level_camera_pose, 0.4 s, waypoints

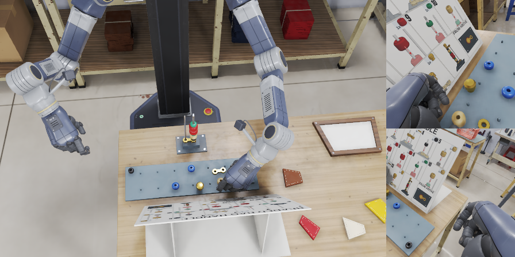R -303 899 550, 34 93 13, 36 0 -93, 28, tips 16 17 107, 16 76 108, 6 44 74, -10 40 66, -22 39 59. L 98 1057 509, -33 92 22, 55 0 84, 20, tips 17 -22 106, 17 -71 108, 6 -44 75, -10 -40 66, -21 -39 60. Base. Camera 1101, 0 83 55, 100 0 0
R424725387534593513536500407028t500500500i500500500m500500500r500500500l500500500 L524764377467592522555500584020t500500500i500500500m500500500r500500500l500500500 B500500500

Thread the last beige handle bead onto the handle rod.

R422724387532594512535500406028i500501500 L524765376468592522557500582020t500501500m500500499
